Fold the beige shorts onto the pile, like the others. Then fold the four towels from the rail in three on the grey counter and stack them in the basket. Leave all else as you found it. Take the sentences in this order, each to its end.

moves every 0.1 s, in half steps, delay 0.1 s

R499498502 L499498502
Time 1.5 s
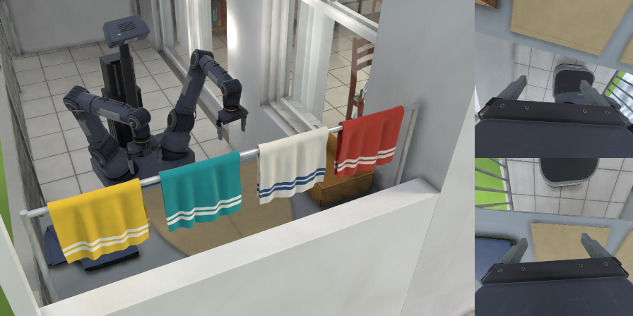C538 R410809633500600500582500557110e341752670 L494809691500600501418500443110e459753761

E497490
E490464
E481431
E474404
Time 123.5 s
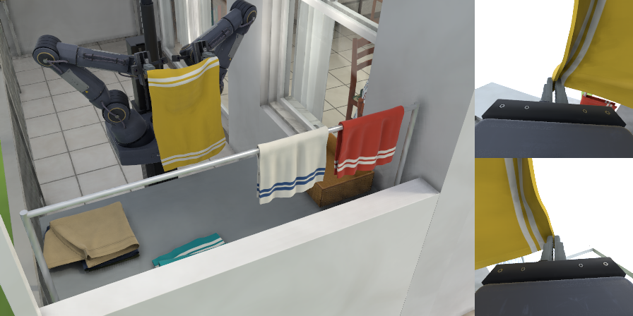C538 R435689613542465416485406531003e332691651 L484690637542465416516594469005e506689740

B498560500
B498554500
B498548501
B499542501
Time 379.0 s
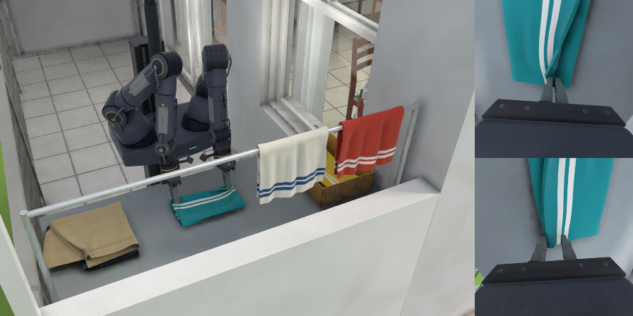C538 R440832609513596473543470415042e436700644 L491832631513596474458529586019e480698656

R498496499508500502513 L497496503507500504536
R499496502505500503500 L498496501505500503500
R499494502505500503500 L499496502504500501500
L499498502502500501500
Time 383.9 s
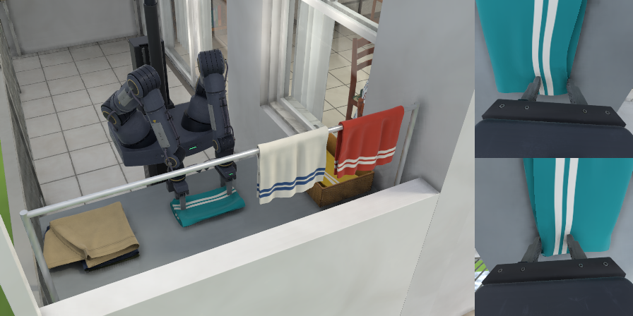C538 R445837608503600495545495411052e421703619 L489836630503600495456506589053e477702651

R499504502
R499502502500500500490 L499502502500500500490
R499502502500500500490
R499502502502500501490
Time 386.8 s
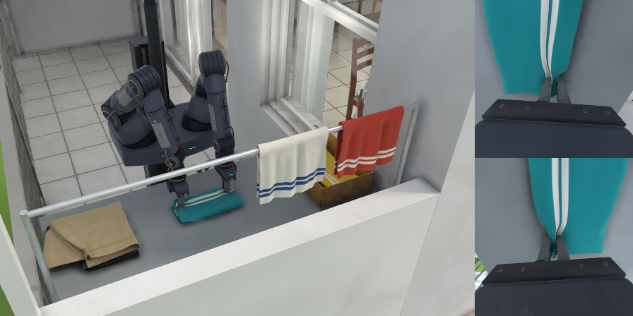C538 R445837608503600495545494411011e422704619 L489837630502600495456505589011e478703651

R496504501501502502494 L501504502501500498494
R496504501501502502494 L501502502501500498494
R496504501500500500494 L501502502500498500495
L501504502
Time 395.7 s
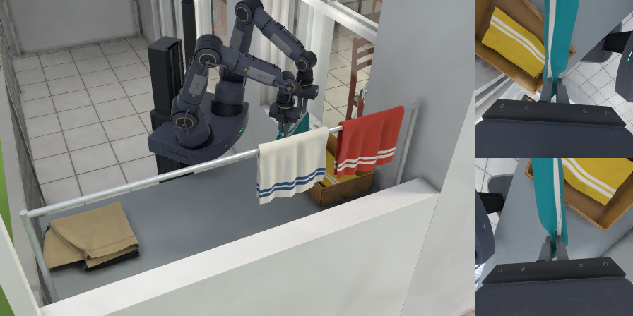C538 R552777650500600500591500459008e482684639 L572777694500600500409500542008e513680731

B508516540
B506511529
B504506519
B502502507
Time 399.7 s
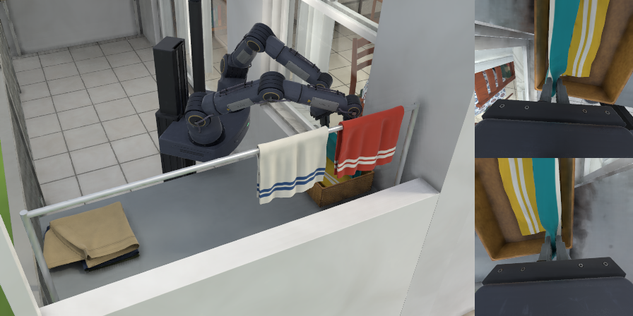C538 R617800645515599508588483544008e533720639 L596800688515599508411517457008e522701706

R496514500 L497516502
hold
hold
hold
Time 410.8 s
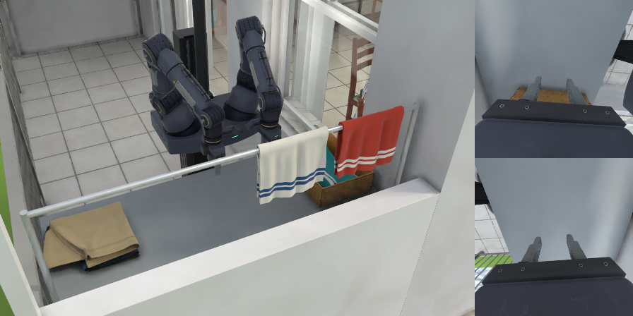C538 R481787602501600500545500411051e431687648 L531787627499600500455500589051e510687692

Le450514487
Le450518485
L501500502e452520486
R508500494495500497500 L510500494493500496500
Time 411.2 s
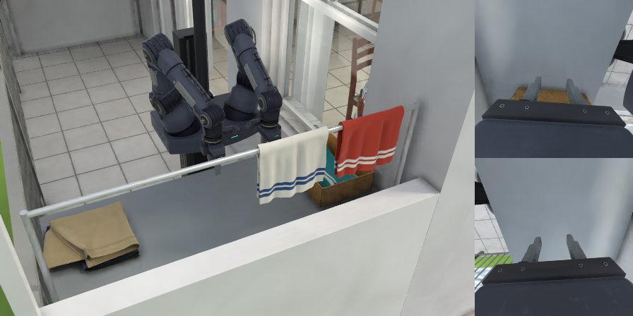C538 R481787602501600500545500411051e431687648 L531787627499600500455500589051e502690690

R519500484487500495500 L519500484487500493500
R524500479482500491500 L526500480484500492500
R526498480480500491500 L528500480482500491500
R526496478480500491500 L526498478480500491500
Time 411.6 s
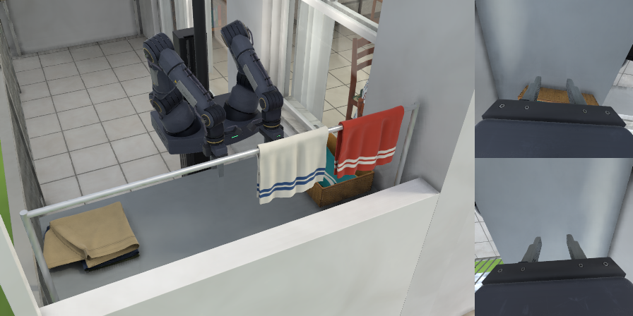C538 R485787598506599488544487411051e432686649 L536787623505599489456513589051e499691690

R527498476480500491500 L527498476478500488500
R527500474478500488500 L529500475476500488500
R528498472476500488500 L529498475476500488500
R527496474474500489500 L527496474476500488500
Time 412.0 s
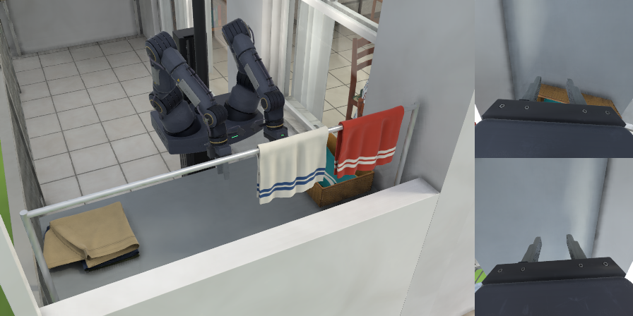C538 R491787592514595473542469415051e435686650 L542787617514595472458531585051e500690691

R525498474474500489500 L527496474474500487500
R526496472472500487500 L525498474472500487500
R525496474472500487500 L524496473472500487500
R525496474472500487500 L524494471472500487500
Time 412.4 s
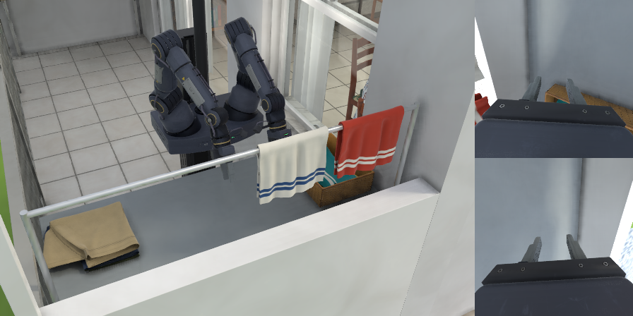C538 R496787586521588457539452422051e439685652 L547787612521588457461548579051e502689691

R525496474472500487500 L524494471472500487500
R525496475472500487500 L524494473471500486500
R523496477472500487500 L521494474471500486500
R523492475471500484500e638542575 L522492473471500484500
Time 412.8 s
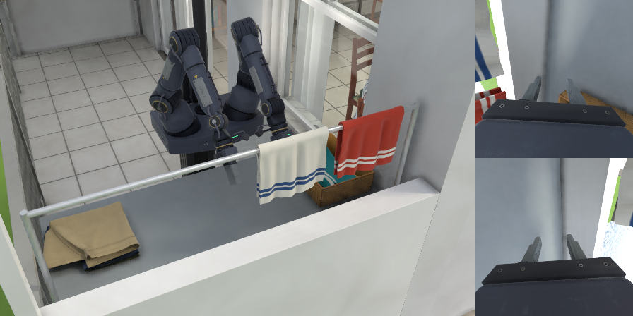C538 R502787580531573439532431435051e460687664 L552786604531572438468569564051e510688691

R524488473469500484500e629558567 L520492472471500484500
R520488472467500485500e616570555 L517490473469500486500e558510484
R517490473469502486500e602580543 L517490475469500486500e553514481
R516490477469502486500 L516488479471500486500e538520473
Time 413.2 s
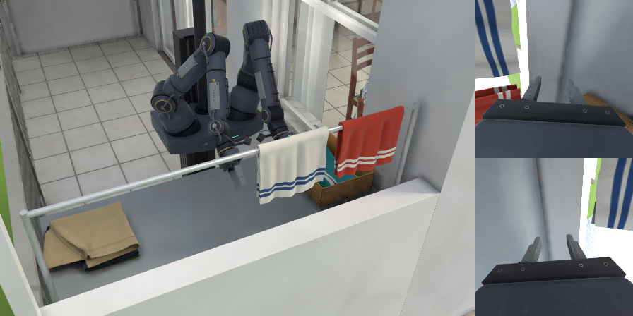C538 R507785574537556426525417450051e480697674 L556785599537555425475583549051e518689688

R516490479469500486500 L511490480471500484500e527526468
R511492480469500486500 L509490482469500484500e527530466
R511492482469500484500 L508492484469500486500e532534465
R510490484469500486500 L509490488471500486500e534536465
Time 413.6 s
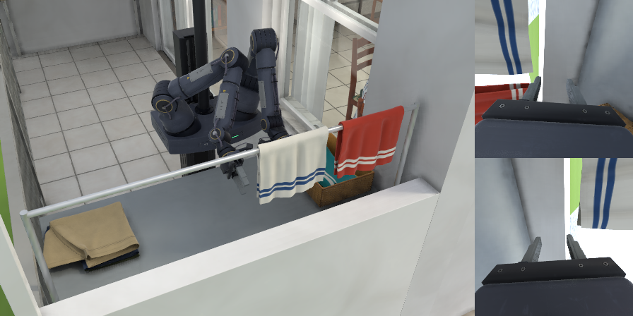C538 R510783569542530415513405473051e500720682 L559783594542530415487595527051e527696680

R510490486471500486500 L507490489471500486500e522538462
R508492486471500486500 L507490489471500486500e509544457
R507492487471500484500 L505492489471500484500e501546457
R507492489472500487500 L504492491471500484500e500548459
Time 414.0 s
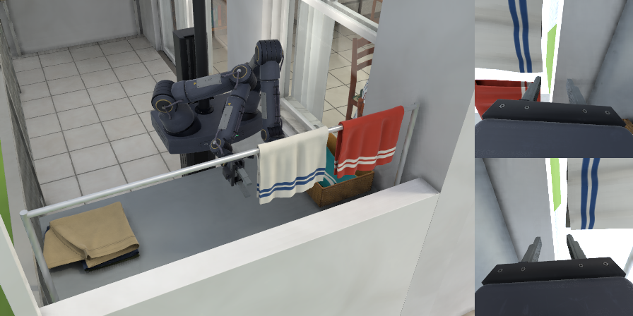C538 R513781566545506411503400494051e507739683 L561781591544507411497600506051e530704672

R507490489472500487500 L504492493471500486500e511550464
R504490491472500487500 L504490493472500487500e513548466
R504490493474500487500e503544480 L503492495474500487500e506548469
R504490493474500487500e499520471 L501492496476500488500
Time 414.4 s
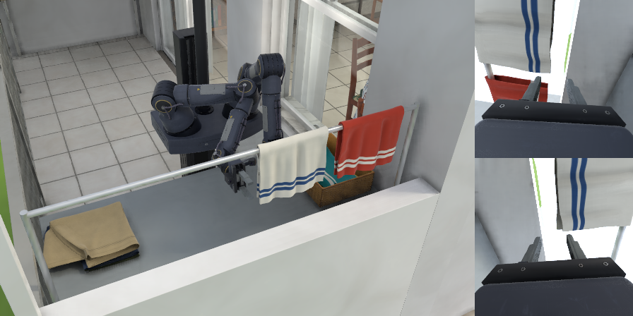C538 R515779564545487412494401512051e510750683 L563780589544487411506599488051e532712667

R503490495476500488500e499524473 L501494498476500488500
R501492496476500488500e497522470 L501494498476500488500
R501492496478500488500e494510466 L500494500478500488500
R501492496480500491500e495514470 L498494499478500488500
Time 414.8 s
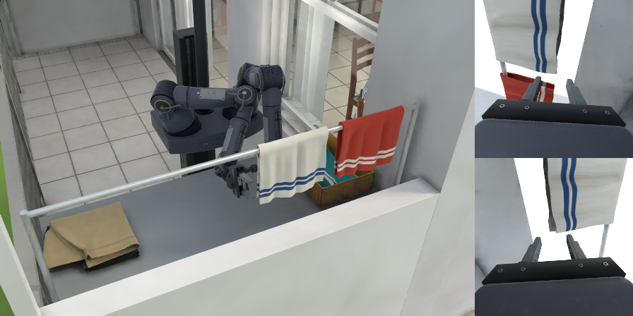C538 R515778563542468415485405529051e509755677 L563779589542468415514595471051e532722661

R501490498480500491500e494512467 L498494501480500491500
R502492501482500491500e493512465 L499494504482500491500
R500494500484500492500e492510467 L499496504484500492500
R499494502489500495500 L498496501489500495500
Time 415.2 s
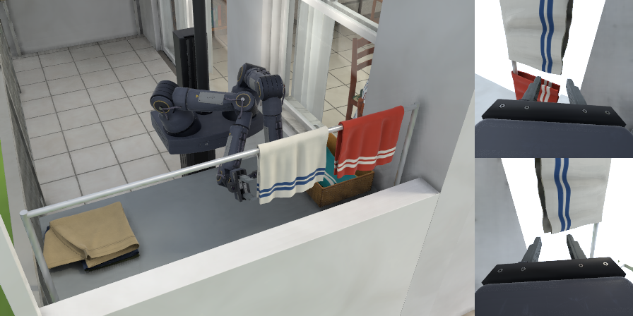C538 R516776562539452422479412543051e508757669 L563778589539452422522588457051e532731657

R498496501
hold
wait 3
R498500501 L498498501
R496500501 L496498501
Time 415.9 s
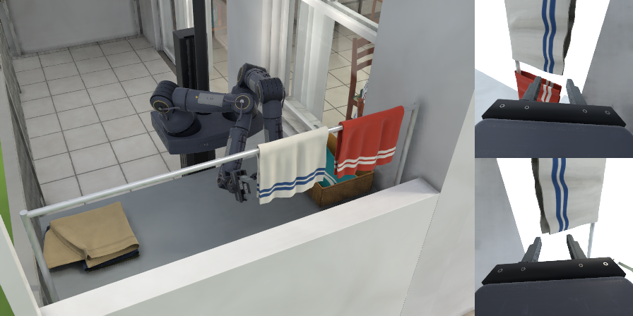C538 R516776562538450422478413545051e508758668 L563778589539450422522587455051e532733656

hold
hold
hold
R501496498 L502496494
R501494496 L505494489
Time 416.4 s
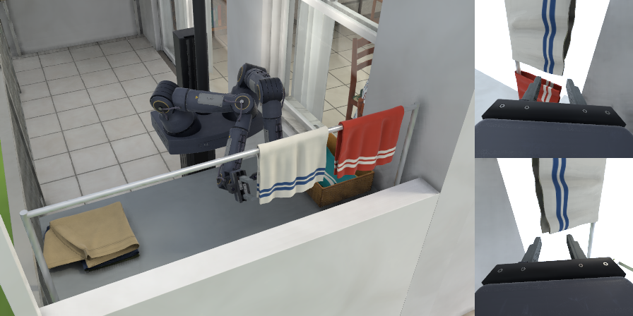C538 R516776562539450422478413545051e507758668 L563778588539450422522587455051e532733656

R502490492 L506494485
R504488493 L506494483
R504488491 L507492481
R504488491 L509490482
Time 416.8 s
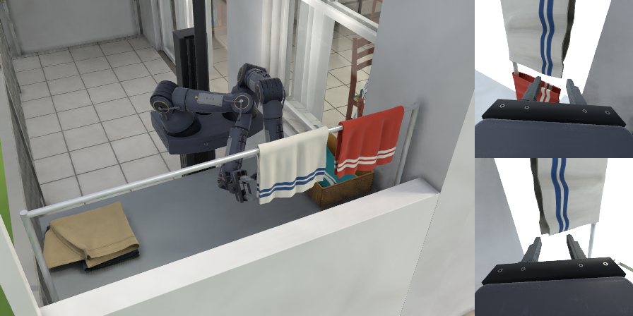C538 R517774559539450422478413545051e507757667 L565777584539450423522587455051e532733656

R505486489 L509488482
R505486487 L509488482
R505486487 L507488481
R505486487 L507488481
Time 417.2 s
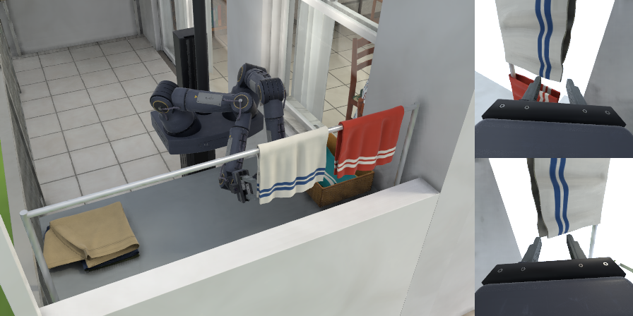C538 R518772557538450423478413545051e507756665 L567775580539450423522587455051e533733656

R505486487 L509486482
R505484487 L508486484
R505484487 L506486485
R507486487 L505486487
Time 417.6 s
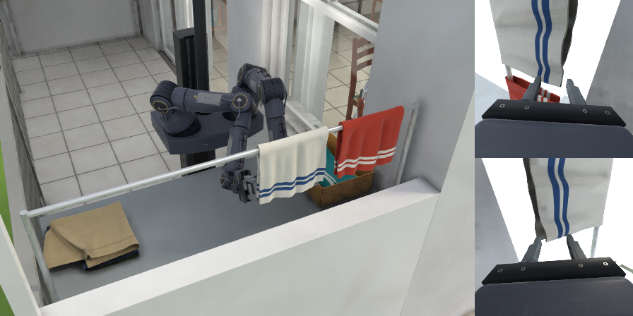C538 R520769554538450422478413545051e506754663 L569773576539450423522587455051e533733657

R507488487e498502493 L505486487
R505490489e498502493 L504488491
R502494494e498500493 L501492496
Re499504496
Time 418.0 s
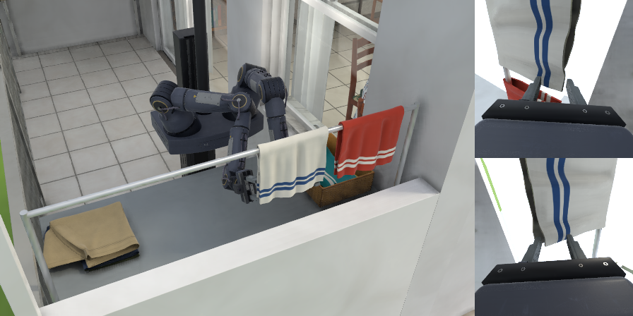C538 R521767551538450422478413545051e505753662 L570770573539450423522587455051e534732657

R498498501
hold
R498496501501500498495 L498498501500500500495
R499494502 L498496499
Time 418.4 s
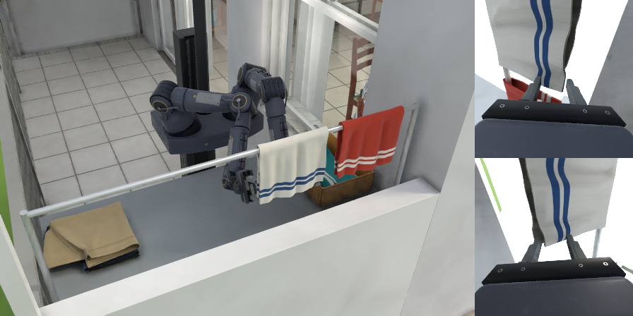C538 R521767550538450422478413545051e505754662 L570770573539450422522587455051e534732657

R499492502500500500491 L498494499500500500491
R499492502 L500492500
R498492501
hold
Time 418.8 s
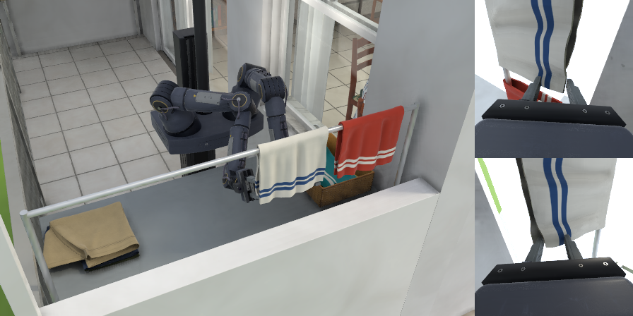C538 R521765550538450422478413545042e505753662 L570769572539450422522587455046e534732657

hold
R498498501500500500490 L498496501500502500490
hold
hold
